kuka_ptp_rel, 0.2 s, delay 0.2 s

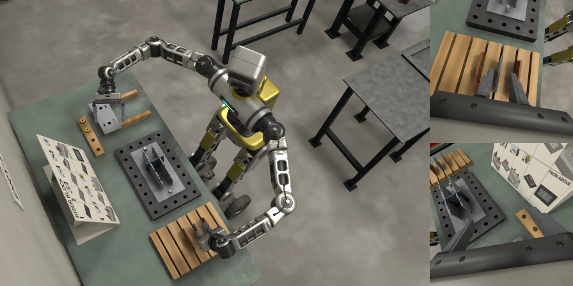R joints 53 71 -47 88 -64 63 -53, 518 -326 160, 42 65 -64, 84 -54 0, 108. L joints 74 58 -77 65 -58 88 -93, 489 322 94, -8 -62 -78, -99 13 0, 30. Torso joints 409. Base. Camera 910 611 1658, -40 -32 -86, -76 63 12

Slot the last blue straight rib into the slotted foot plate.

L: PTP_REL {A1 -1.83, A2 -0.83, A3 -0.26, A4 0.23, A5 -0.32, A6 -2.02, A7 -0.27}
L: GRIP(23.9)
